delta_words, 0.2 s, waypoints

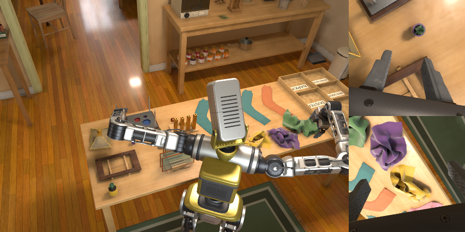R 794 1131 1109, 0 96 29, -4 29 -95, 110. L -256 1321 1202, 7 98 18, 93 0 -36, 43. Base. Camera 1449, 2 69 72, 100 -3 0

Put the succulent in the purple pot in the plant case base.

R left 1 away 1 tipaway 0 L left 1 near 1 tipaway 0 B500500479
